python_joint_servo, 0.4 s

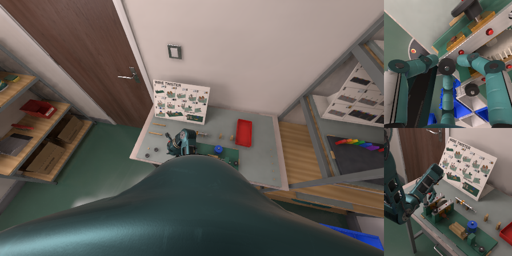R joints -8 -1 104 41 -103 96, 357 111 123, 0 0 -100, 21 -98 0, 36, tips 0 -26 152, 22 13 152, -23 13 153. Torso joints 834. Base. Camera 98 5 912, 50 3 -87, 7 -100 0
arm.servo_j([-0.143, -0.009, 1.817, 0.716, -1.796, 1.677])
arm.gripper.move(0.036)
arm.move_thumb(0.000, -0.026, 0.152)
arm.move_index(0.022, 0.013, 0.152)
arm.move_middle(-0.023, 0.013, 0.153)
torso.move(0.834)
base.move(0.000, 0.000, 0.000)

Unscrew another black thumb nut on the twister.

arm.servo_j([-0.223, -0.159, 1.970, 0.473, -1.299, 2.376])
arm.move_index(0.023, 0.013, 0.152)
arm.move_middle(-0.022, 0.013, 0.152)
